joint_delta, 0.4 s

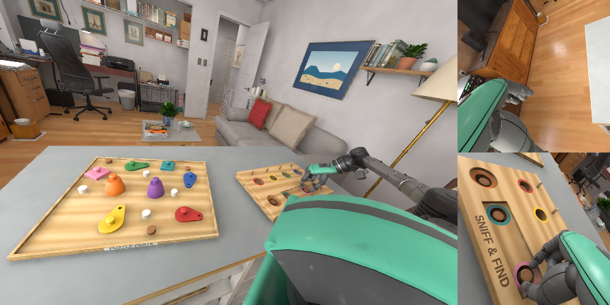R joints 99 130 -95 62 135 -79 -87, 123 -742 42, 1 -1 -100, 98 21 1, 12, tips 15 29 124, 15 66 126, 6 45 62, -10 43 56, -22 42 51. L joints 126 55 -53 109 89 -116 51, 447 220 385, 0 0 -100, -100 0 0, 96, tips 15 12 123, 21 -106 124, 4 -106 125, -13 -107 122, -28 -104 102. Torso joints 150. Base. Head -55 20. Camera 179 -77 414, 43 -77 -47, -79 -57 21

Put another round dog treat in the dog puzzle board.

R500500500500500500500504t500497500i500502500m500498509r500498505l501498506 B500500500
